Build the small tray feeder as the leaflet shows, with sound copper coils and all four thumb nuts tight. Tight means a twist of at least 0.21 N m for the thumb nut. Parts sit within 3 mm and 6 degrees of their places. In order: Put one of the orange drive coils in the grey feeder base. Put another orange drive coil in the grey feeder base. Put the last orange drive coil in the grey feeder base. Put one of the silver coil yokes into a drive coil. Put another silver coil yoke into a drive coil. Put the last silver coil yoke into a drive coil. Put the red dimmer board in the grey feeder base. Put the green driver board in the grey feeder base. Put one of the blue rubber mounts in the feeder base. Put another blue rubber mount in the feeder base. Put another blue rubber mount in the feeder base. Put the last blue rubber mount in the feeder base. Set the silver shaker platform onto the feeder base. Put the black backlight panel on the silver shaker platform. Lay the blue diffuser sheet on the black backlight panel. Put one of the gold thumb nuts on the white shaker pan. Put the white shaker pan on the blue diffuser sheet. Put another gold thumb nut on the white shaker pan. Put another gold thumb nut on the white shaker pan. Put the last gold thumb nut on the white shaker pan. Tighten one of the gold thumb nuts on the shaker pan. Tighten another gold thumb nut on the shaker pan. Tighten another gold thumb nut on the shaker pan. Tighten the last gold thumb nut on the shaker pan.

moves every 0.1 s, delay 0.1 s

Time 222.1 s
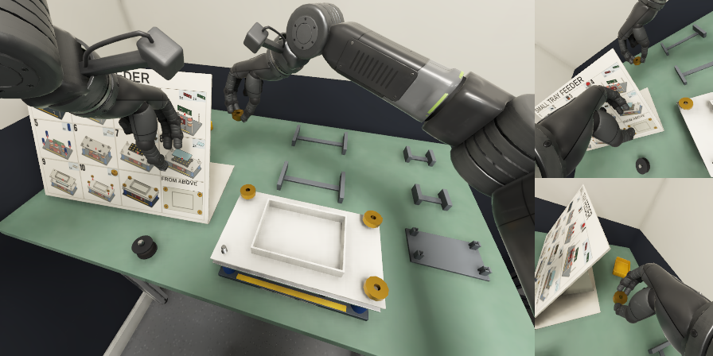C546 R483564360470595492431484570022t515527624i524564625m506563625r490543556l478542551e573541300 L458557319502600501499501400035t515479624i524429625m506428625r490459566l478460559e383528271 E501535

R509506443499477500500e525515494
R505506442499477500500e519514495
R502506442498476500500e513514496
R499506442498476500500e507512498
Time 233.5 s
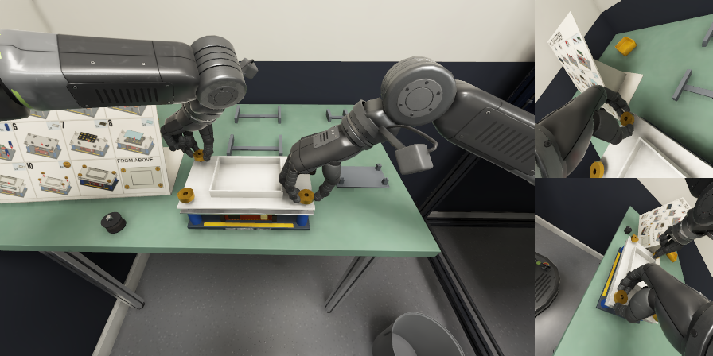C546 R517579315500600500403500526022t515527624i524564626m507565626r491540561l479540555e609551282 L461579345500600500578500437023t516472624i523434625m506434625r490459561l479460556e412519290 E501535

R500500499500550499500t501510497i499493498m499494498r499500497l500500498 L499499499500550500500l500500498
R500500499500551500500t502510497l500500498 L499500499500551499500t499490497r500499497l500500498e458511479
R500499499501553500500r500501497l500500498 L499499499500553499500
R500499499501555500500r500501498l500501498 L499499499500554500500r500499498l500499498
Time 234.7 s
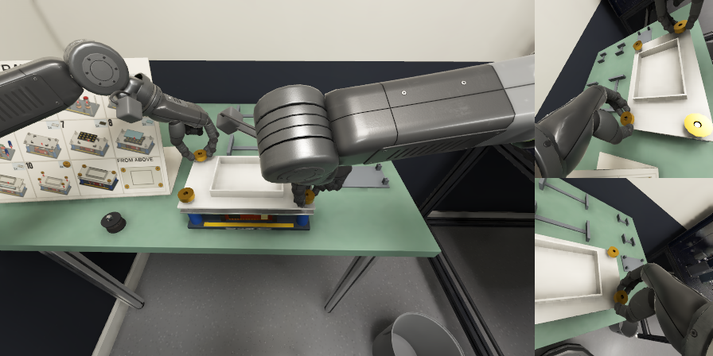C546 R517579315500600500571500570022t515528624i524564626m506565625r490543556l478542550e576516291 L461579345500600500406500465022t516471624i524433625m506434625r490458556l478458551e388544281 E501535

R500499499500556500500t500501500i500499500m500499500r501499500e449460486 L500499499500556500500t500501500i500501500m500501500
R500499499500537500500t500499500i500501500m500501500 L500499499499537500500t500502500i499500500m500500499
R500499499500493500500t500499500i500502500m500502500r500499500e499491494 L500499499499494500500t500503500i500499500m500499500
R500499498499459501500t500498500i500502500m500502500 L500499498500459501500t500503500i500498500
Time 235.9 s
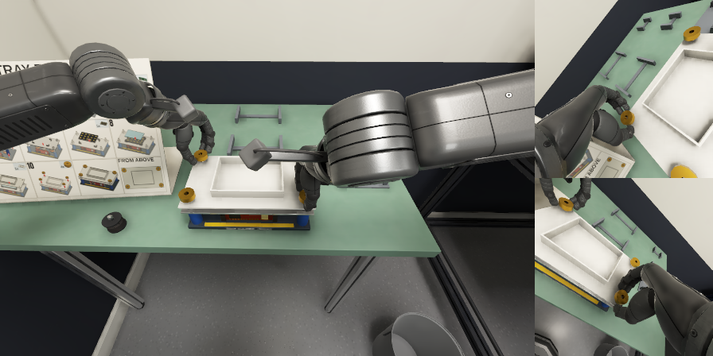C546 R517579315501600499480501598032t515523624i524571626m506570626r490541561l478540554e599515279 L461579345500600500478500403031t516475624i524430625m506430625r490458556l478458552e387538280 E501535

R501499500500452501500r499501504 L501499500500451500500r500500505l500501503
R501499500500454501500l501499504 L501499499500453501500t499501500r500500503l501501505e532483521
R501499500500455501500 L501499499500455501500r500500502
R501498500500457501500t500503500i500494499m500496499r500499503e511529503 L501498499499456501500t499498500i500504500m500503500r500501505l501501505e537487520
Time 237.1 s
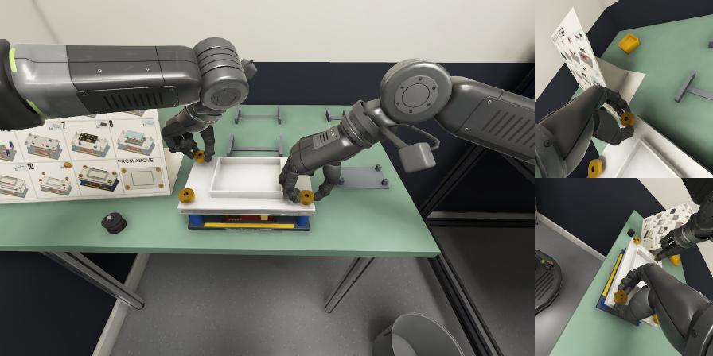C546 R517580315500600500400500507022t515528624i523566625m506565625r490540564l479539557e609544282 L461580345500600500588500453023t515473624i524435625m506435625r490460564l479461558e415524293 E501535

R500499499500521499500t501509498r500500497 L500498499500520500500t501489498i499506499r500500497l501499497e489488490
R500499498500537499500t501507499i499493499r500500497l500500498e509480488 L499498499500537500500
R500499498500545500500t502506499m500496499r500500497l500500498 L499499499500545500500r500500497
R499499498500547500500t503507499l500501498 L499499499500547499500r500499497l500500498
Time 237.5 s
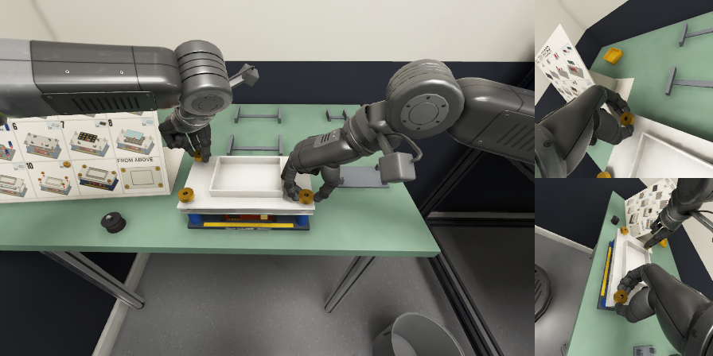C546 R517579315501600499412501548022t514528624i524565626m506565625r490540560l479539554e612537278 L461579345500600500560500420022t516472624i523435626m506435625r490460561l479460555e406521288 E501535

R499499498500547500500t503509498i499492498m500495498r500501497l500501498e490476502 L499499499500546499500
R499499498501548500500e481471507 L499499499500547500500r500499497l500500498
R499499498501548499500t504510498l500501499 L500499499500548500500
R499499498500548499500r500501499l500501499 L500499499500549499500
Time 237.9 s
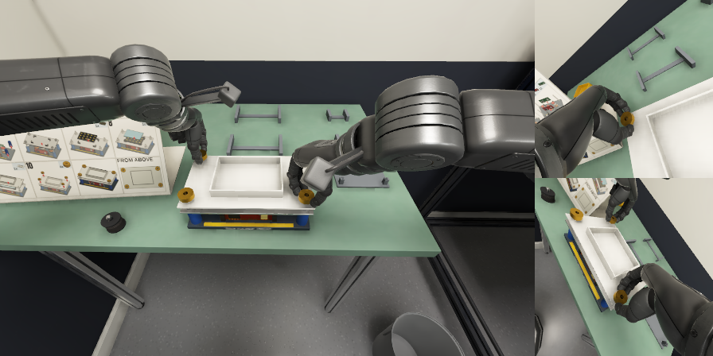C546 R517579315500600500454500589022t514528624i524565626m506565625r490541558l479540552e608529278 L461579345499600500506500400022t516472624i523435626m506435625r490459558l479460553e395525282 E501535

R499499499500547500500e460476518 L499499499500547499500t499490497i499507498r500499499l500499499
R499499499501547499500 L499499499500547499500
R499499499501547499500r500501499l500501499 L500499499500546499500
R499499499500546499500e454488516 L500499499500545499500r500499499l500499499
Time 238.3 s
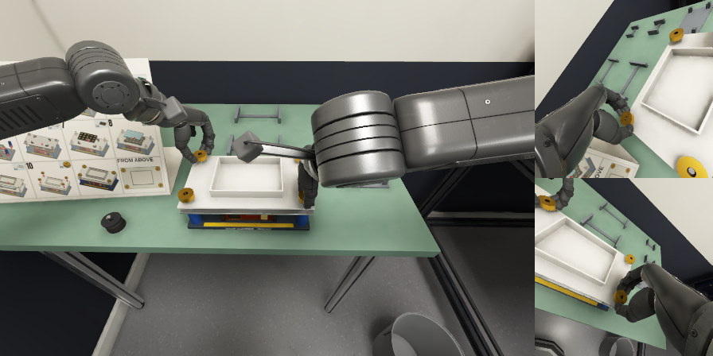C546 R517579315500600500527500596022t514528624i524565626m506564625r490542557l478541551e589518287 L461579345500600500436499423022t515472624i523434626m506435625r490458557l478459552e385535276 E501535

R499500499500547499500e452478508 L500499499500547500500e506533514
R499500499500550499500e446464497 L500499499500550500500e516536522
R499499499500554499500t503506499i499496499m500498499e446466493 L499499499500554499500t500495499i500504499m500502499
R499499499500556500500t500501500i500499500m500499500e454484498 L499499499500556500500t500499500i500501500m500501500
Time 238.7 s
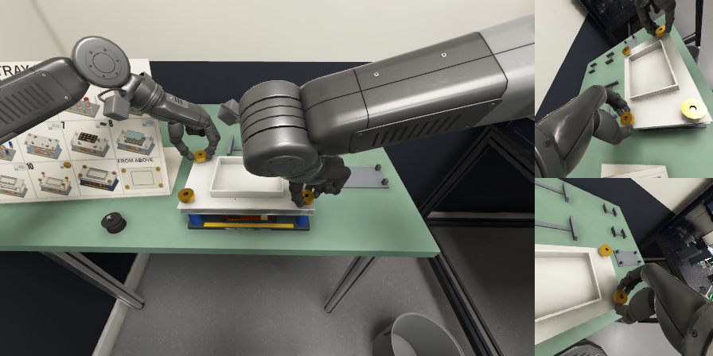C546 R517580315500600500577500564022t514528624i524565626m506564625r490542556l478542551e574510288 L461580345500600500404500473022t515472624i523434626m506435625r490458556l478458551e388545282 E501535

R499499499500537500500t500499500i500501500m500501500e468488496 L500499499500537500500t500501500i500499500m500499500
R500499499500495500500t500498500i500501500m500501500 L501499499500494500500t500503500
R500499498500460500500t501498500i500502500m500502500 L500499497500460501500t500503500i500498500m500498500
R500498497500448500500t501498500i500503500m500502500 L500498497500448501500t500503500i500498500m500497500
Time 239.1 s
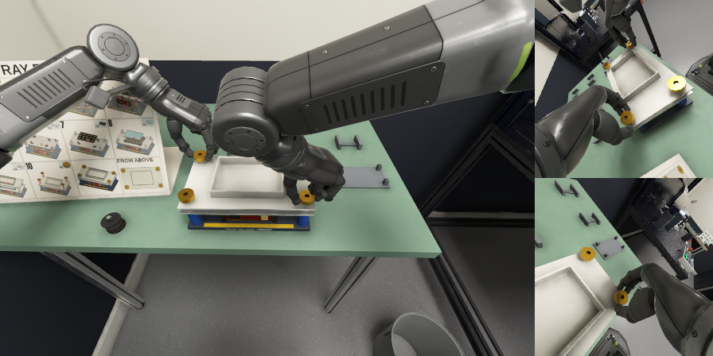C546 R517580315500600500586500551026t514526624i525567626m506567625r490542556l478542551e566503285 L461580345500600500401500489027t514474624i524432626m507432625r490458556l478458551e392547285 E501535

R500499499500448500500t500497500i500504500m500504500 L501499499500448500500i499498499e477488478
R501499500500451500500i500503499m500503499 L501499500501450500500m500500499
R501500500500453500500i500502500 L501499499501452500500
R502499499500453501500t501499500m501500500r500500503l500498504e548516488 L502498499501452500500m500501500
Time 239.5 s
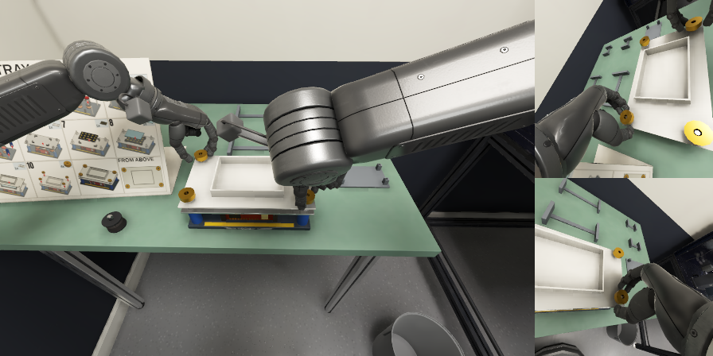C546 R517579315501600500531500595033t514523624i525571625m506571625r490542556l478542551e584506282 L460580345499600499433499426031t514476624i523429625m507430625r490458556l478458551e385542278 E501535

R502499498500453501500t501500500i499500500m500500501r500499504l500499503 L502498499501452500500
R502499499500453501500r500498507l501498506 L502498499501452500500i500501501e515493513
R502499499500453501500l501499502 L502498499500452500500i500499500r500501502l500501501
R502499500500453500500r500500504l501498503e535525487 L502500499500453500500t501501500i501500500m500499500r500501504l501503503
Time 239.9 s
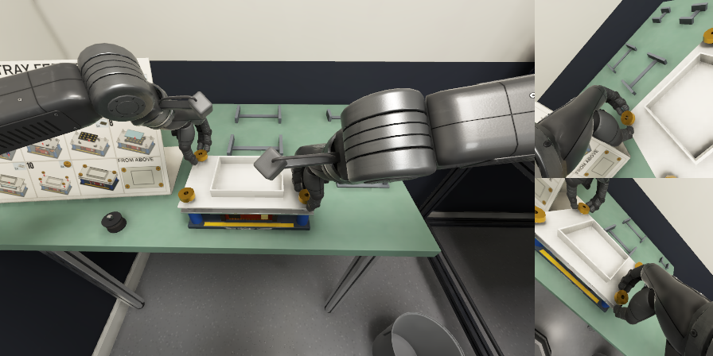C546 R517579315501600500472500596033t514523624i524571625m506571626r490541562l478540555e598513278 L460579345500600500486500401030t514476624i523429626m507431625r490458556l478458551e387538280 E501535

R501499500500455500500r500500502l501499503 L502499499500455500500r500503505l501503504e531483520
R501499500499457501500r500500502l500500503 L501499499500457500500r500501506l501501505
R500499500499458501500t501502500i500498500m500497500r500500502e514536505 L500499499500457500500t500499500i500502500m500502500r500501507l500500506
R500499500500457501500t501505500i500495500m500494500l500500501e508548514 L501500499499456501500t500496500i500505500m500504500e540485518
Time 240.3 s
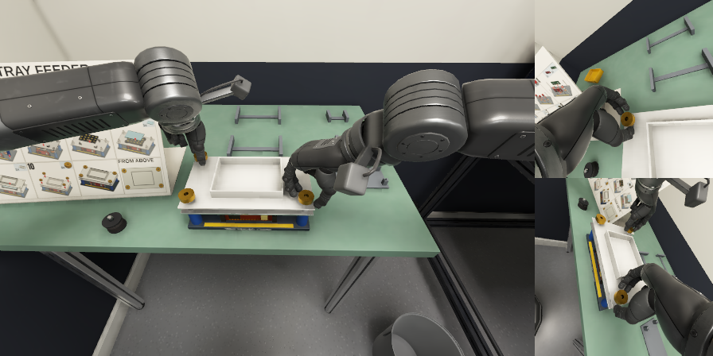C546 R517579316501600500416501554032t515523624i524571625m506570626r490540565l479539559e611527275 L461580345501600501554500416031t515476624i524430625m507430625r490460563l479461557e402533290 E501535

R500500500500455500500i500495500e499554520 L501500499499455501500m500504500e543473513
R501499500500462501500t500504500i500495500m500494500e493546519 L501498499499462501500i500505500m500504500e538472508
R500499498499479501500t500501500i500499500m500499500 L500497498500479500500t500501500i500502500m500502500
R499499498500493500500t500504499i499496499m500498499r500500499 L499498498t500497499r500499499
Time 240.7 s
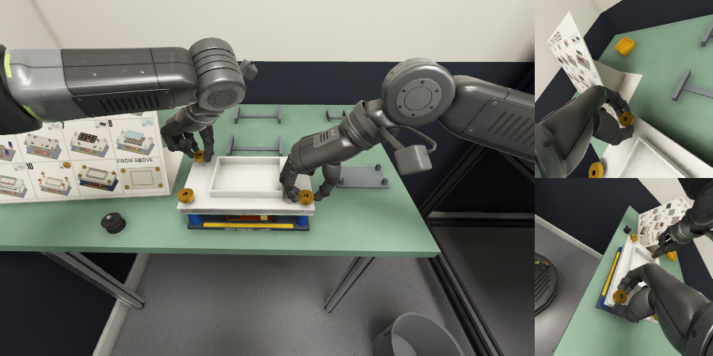C546 R517579315499600500400499508024t515527625i524568626m506565626r490541566l479539559e609543281 L461579345500600500588500452025t515474624i524435626m507434625r490460566l478461560e415524293 E501535

R499499497t500508498i499494498m500496498r500500497l500500498 Lt501493499i499503499m499503499r500500497l501500498
Rt500510497i499493498m500495498l501500497 L500499498t501489498i499504499m499505498
R500499498500502500500t501510497r500500497 L500499499499502500500r500500497l501500497
R500499498500517499500t502511498i499493499m500494498r499500497l501501497e504489494 L500499499500516500500t500490498i499506498m500506498r500500497e492489492
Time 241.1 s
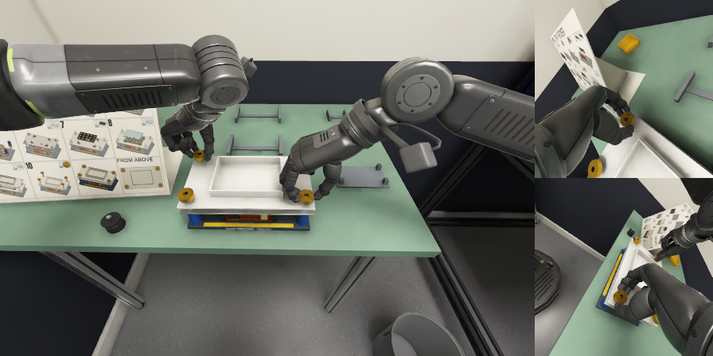C546 R517579315500600500400500508022t514528624i524566625m506565625r491540563l479539557e609543281 L461579345500600500588500452023t515472624i524435625m506434625r490460563l479461557e415524293 E501535

R500499498500534499500t502510498 L499499499500534500500i499507498r500500497l501500497
R500499498500544500500i499493498r500500497l500500498e506476488 L499499498500544500500r500500497
R499499498500546500500r500501497l500500498 L499499498500545500500r500500497l500500498
R499499498500546500500 L499499498500545500500r500500497l500500498
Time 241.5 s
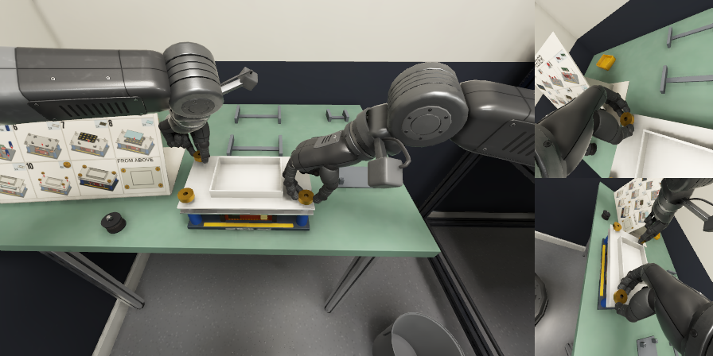C546 R517579315500600499419501558022t514529624i524566625m506565625r490541560l479539554e612535277 L461579345500600500550500413022t516472624i524436625m506435625r491460560l479461554e403523287 E501535

R499499498500547500500t504510497r500501497l500501498e484472505 L499499498500546499500
R499499498501548500500 L499499498500548499500t498490497r499499498l500499498
R499499498501548499500e466470515 L498499498500548499500
R499499499501548499500t504510498r500501499l500501499 L499499499501547500500
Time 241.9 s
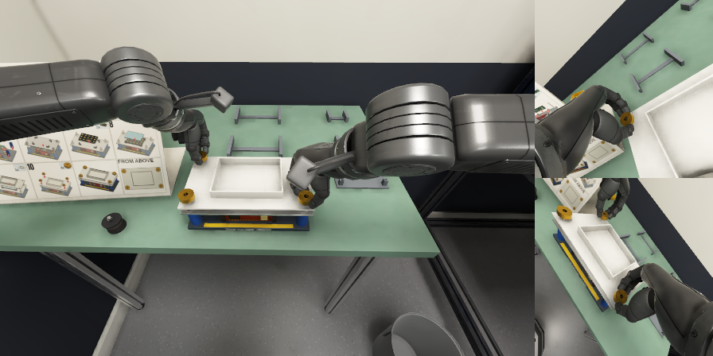C546 R517580315500600499465501594022t514529624i524566625m506565625r490541557l479540552e606527280 L461580345500600499493499400022t516472624i524435625m506435625r490460558l479460552e392528281 E501535

R499499499501548499500 L499499499501547499500e484516490
R498499499501547500500 L498499499500546499500t498491498r500498499l500499499
R498499499501546500500 L498499499500545499500
R499499499500546499500e454483510 L499499500500546500500e505533513
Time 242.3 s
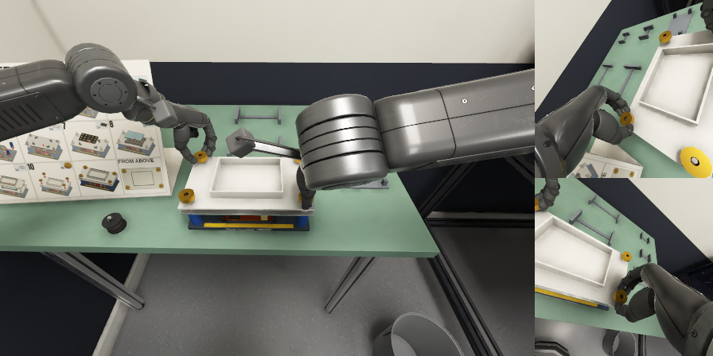C546 R517580315500600500530500595022t514529624i524566625m506564625r490542557l478541551e590518287 L461580345500600500434500425022t516471624i524435625m506434625r490459557l478459552e385535277 E501535

R498499499500549499500e448469500 L499499500500549500500e513539521
R499499500501553499500t503507498i499495499m500496498e449473498 L498499500500553499500t498494498i499504499m500505498
R499499500501557499500t501502500i500498500m500499500e452481498 L498499500499556499500t499498500i500501500m500501500
R499499500501547500500t500499500i500501500m500501500e464489499 L499499500499547499500t500501500i500499500m500499500
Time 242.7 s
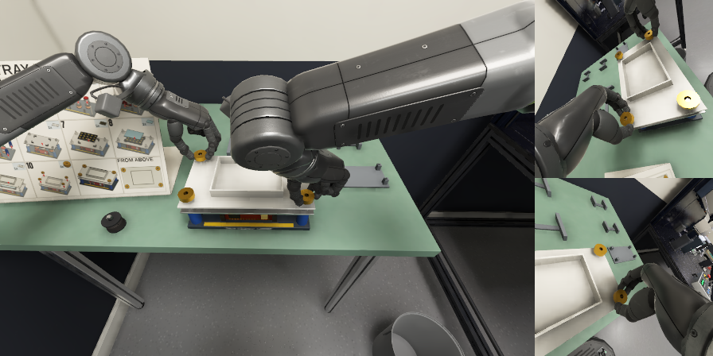C546 R517580315500600499585500552022t514529624i524567625m506565625r490542557l478541551e571508288 L461579345500600501401500487022t516471624i524434625m506434625r490458556l478459551e390546283 E501535

R499499500501508500500t500498500i500501500m500501500 L500499499500508500500t500502500m500499500
R500499499501468500500t500498500i500502500m500501500 L500499498500468501500t500502500i500499500m500498500
R501498498500450500500t500497500i500502500m500501500e532496491 L499499497500449500500t500503500i500499500m500498500
R501498499500449500500t500497500i500503500m500503500 L500499498500448499500i499498500m500498500
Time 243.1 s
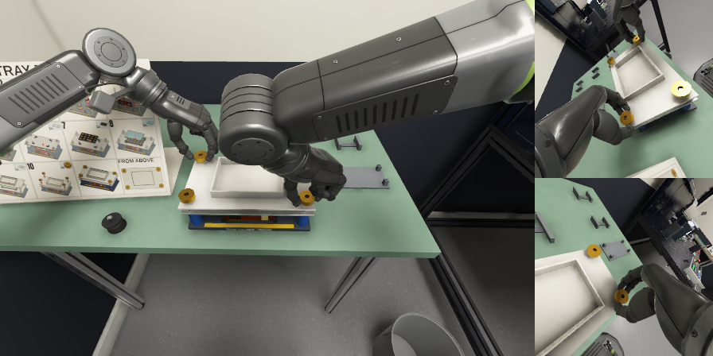C546 R517580315501600499578500563028t514526624i524569626m506568626r490542557l478541551e569505286 L460580345499600500403499475028t516474624i524431626m506430626r490458556l478459551e389547283 E501535

R501499500500451501500t500497500i500503499m500502499e544510493 L501499500500450499500i499499499m500499499
R501499500500452501500i500501500 L502499500500452500500i499500499
R502499499500453501500i500499500m500501500r500499502l500499502 L502499499500453500500
R502499498500453500500t501499500r500499504l500499503 L502498498500452500500
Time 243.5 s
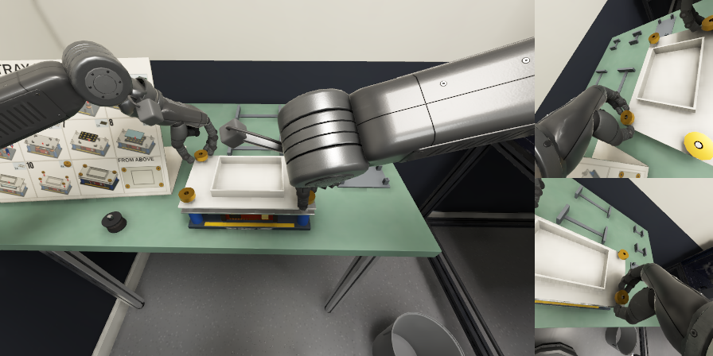C546 R517579315500600499519501598032t514524624i524571625m506570625r490542557l478541552e588510282 L461580345500600500442499419031t516476624i523430625m506429625r490458556l478459551e385541278 E501535

R502499498500453500500i500499500e546522485 L502498498500452500500e513492511
R502499499500452501500r500499506l501499505 L502498499500452500500r500501502l500501501
R502499500500452501500e537526485 L501499500500451500500t500501500r500500504
R502500500500453501500r500499505l501499504 L501499500500452500500r500501503l501502505
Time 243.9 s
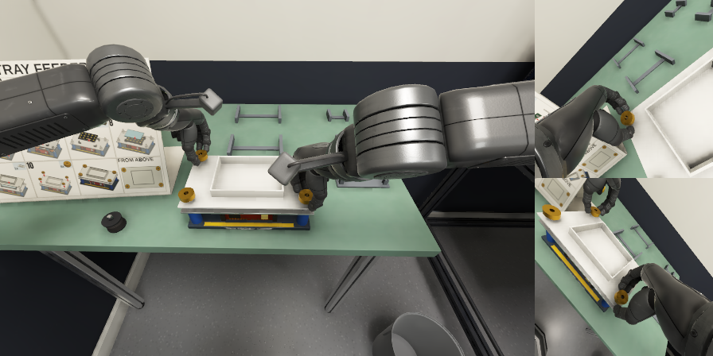C546 R517579315501600500453501588032t515523624i524570625m506570626r491540563l479539557e605520277 L461580345501600500507500400031t516476624i523430625m506429625r490459558l478459552e391538283 E501535

R501499500500455501500l500500502 L501499499500454501500t499501500r500501506l501501504e534484521
R500499500500457501500t500501500i500498500m501498500l500500502 L501500498500456501500t499499500m500501500r500501507l501501507
R500499500499456501500t500505500i500495500m501495500l500500501e506539510 L501498499499456501500t499496500i500503500m500504500e540484519
R500499500499454500500m500494500e499551519 L501500499499454500500t500496500e543476515
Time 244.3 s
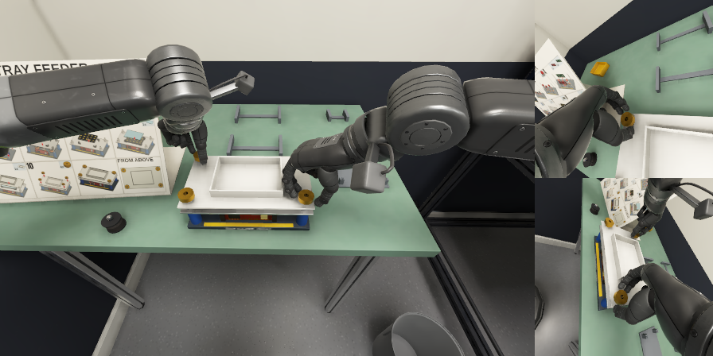C546 R517579315501600500413500550031t515523624i524569625m506569626r491540566l479539559e611527275 L461580345501600501559500419031t515476624i523430625m506429625r490460565l479461558e401533290 E501535

R501500500500460501500t500504500i500495500m500494500e492548520 L501499499499460501500t500496500i500503500m500504500e538473509
R500500499500477501500t500504500i500499500m500499500 L500498499500477501500t500501500i500503500m500504500
R500499498500492500500t500502499i499497499m500498499 L499497498500492500500i500504500m500504500
Rt500506498i499494498m500497498r500501498l500500498 Lm501500500
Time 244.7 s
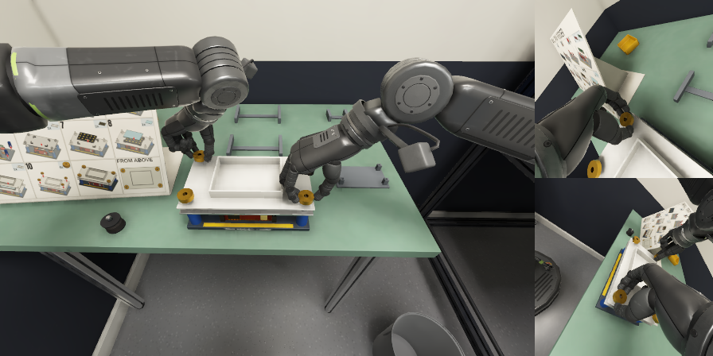C546 R517579315500600500400500507024t515528624i524567626m506566626r490540566l479539560e609544281 L461579345500600500588500453026t514475624i524434625m506434625r490459566l479461560e415525293 E501535

Rt501510497i499492498m500494497r500500497l501500497 L500499498t501497500i500499500m500501500
Lt501493499i500501499m500502499r500500498l500500499
R500499498m500495498r500500497l501501497 Lt501489498i499504499m500505498r500500497l500500497
Rr500500497 Lt501489498i499506499l501500497
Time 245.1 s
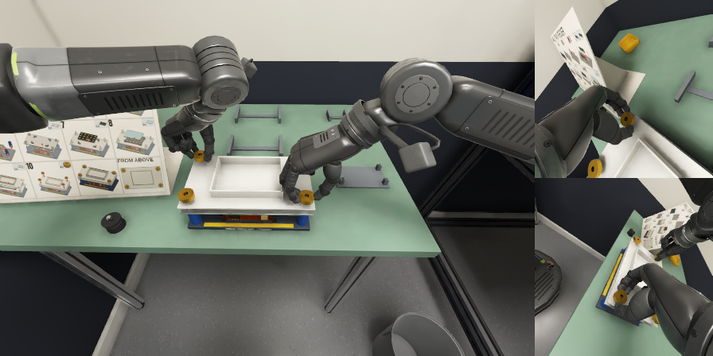C546 R517580315500600500400500507022t515528624i524566625m506565625r491540563l479539556e609544281 L461580345500600500588500453023t515472624i524434625m506435625r490459565l479461559e415525293 E501535

Rl500500498 Lm500506498r500500497
Rr499500497l500500498 Lt501490497i499506498r500500497l501499497
hold
Rr500501497l500501498 Lr500500497
Lr500500497l500500498
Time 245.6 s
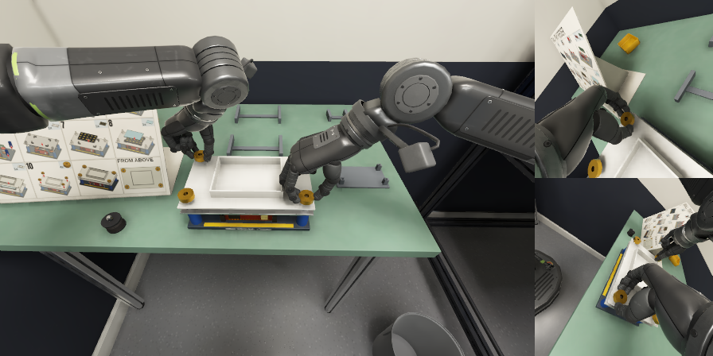C546 R517580315500600500400500507022t515528624i524566625m506565625r490540559l479540554e609544281 L461580345500600500588500453022t515472624i523434625m506435625r490459561l479460555e415525293 E501535

R500499498500501500500 L501499499500501500500
R500499498500515499500r499501498l500501498e505490494 L501499499500515500500r500499497l500500498e493488492
R500499498500533499500 L500499499500533500500
R500499498501544499500 L500499498500544500500e467496482
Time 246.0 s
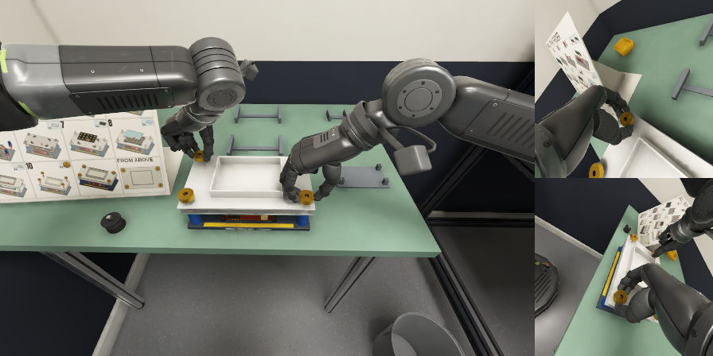C546 R517579315501600499402501521022t514528624i524566625m506565625r490541557l479541552e610542280 L461580345500600500581500441022t514472624i523434625m506435625r490459558l479460553e414523292 E501535

R500499498500546500500t504509498r500502499e500477493 L500499498500545500500i500506499r499499499l500499499
R500499498500546500500 L500499498500545499500e461514482
R499499498501547500500e486471504 L500499498500546499500
R499499498501548500500 L500499498500548499500t500490498r500499499l500499499
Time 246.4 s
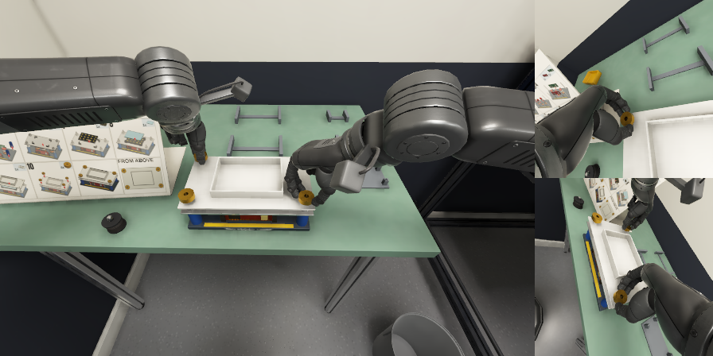C546 R517580315501600499434501575022t514528624i524566625m506565625r490543556l478541551e611534278 L461580345500600500529500404022t515472624i524434625m506435625r490458557l479459552e400524285 E501535

R499499498501549500500e466472516 L500499498500548500500
R499499498501548500500 L500499498500547499500
R499499498501548499500e455475519 L500499498500547499500
R499499499500547499500 L500499499500546499500
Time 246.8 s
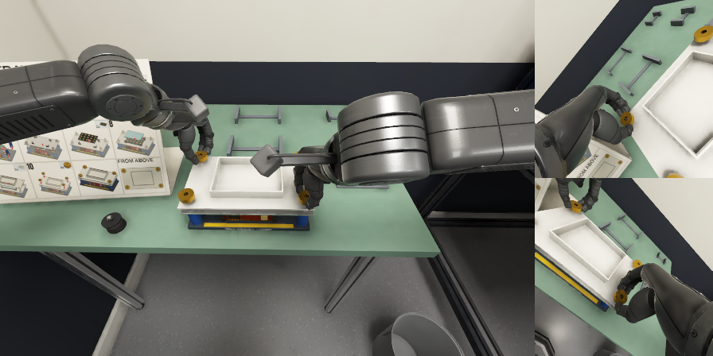C546 R517580315500600499496501600022t514528624i524566625m506565625r490543556l478541551e600523283 L461580345499600500463499407022t515471624i524434625m506435625r490457556l478458551e387532278 E501535

R499499499500546499500 L500499499500546499500
R499499499501546499500e454482511 L500499499500546499500e504527511
R499499499501550499500e448468501 L500499499500549500500e513535519
R499499499501553499500t504507498i499495498m500496499e445461492 L499499499500552500500t501493499i499505499m500504499
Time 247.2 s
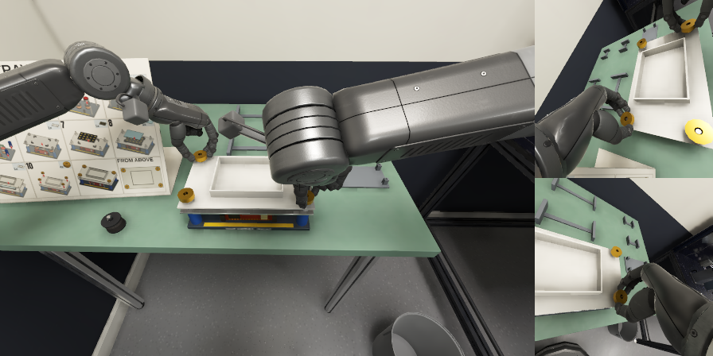C546 R517580315500600499565501576022t514528624i524566625m506565625r490543556l478541551e576512289 L461580345500600500409500458022t515472624i524434625m506435625r490457556l478458551e387545280 E501535

R499499500501556500500t501502500i500498500m500499500e450475495 L499500499500555500500t500497500i500502500m500501500
R499499500501550500500t500499500i500501500m500501500e460487497 L500499499500550500500t500501500i500499500m500499500
R500499500501513500500t500498500i500501500m500501500e484487493 L500500499500513500500t500502500
R500499499501471500500t500498500i500502500m500501500e513493493 L500500498500470501500t500502499i500498499m500499499
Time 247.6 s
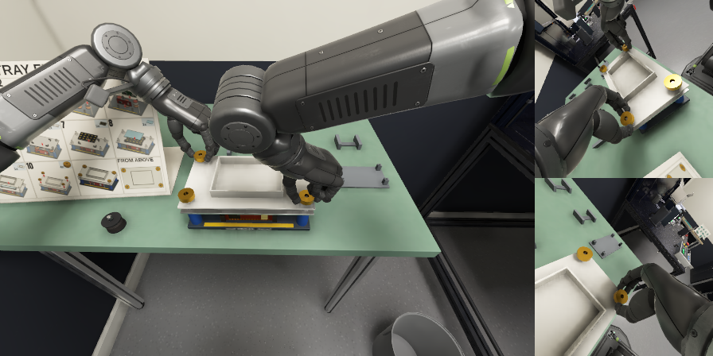C546 R517580315500600499597500526024t514528624i525567626m506567625r490543556l478541551e563505287 L461580345500600500401500516024t515473625i524433626m506434626r490457556l478458551e396548288 E501535

R501497497501450500500t500497500i500502500m500502500 L500497497501449501500t500502500i500498500m500497500
R501498498500448500500t500498500i500502500m500501499 L501498497501447500500t500503500i500497500m500497500
R501499500500451500500 L501498499501450499500i500498500
R502500500500453500500i500501500m500500499 L501499500501452499500t500502500i500499500m500500499
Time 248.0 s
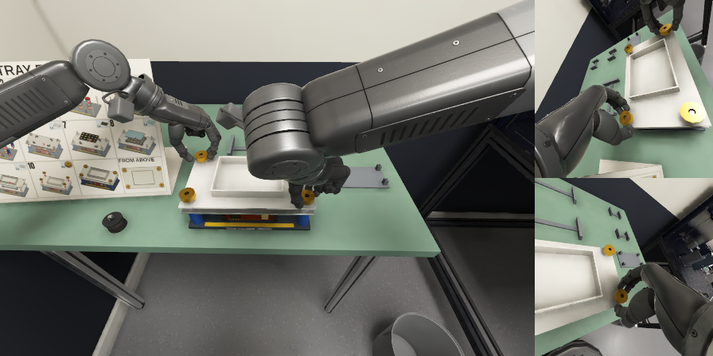C546 R517580315501600499560500580029t514525624i525569625m506569625r490543556l478541551e573504285 L461580345499600499413499451031t514475624i525430625m506429626r490457556l478458551e387546281 E501535

R502499499500453501500e547513488 L502498500501453500500
R502499499500453501500 L503498499500453500500r500501502l500501501e505488503
R502499499500452501500i500501500 L503498498500451500500r500503503l501503503e512494511
R502499499500453500500m500501501r500499502l501498503 L502499499501452500500i499500500r500502506l501502505
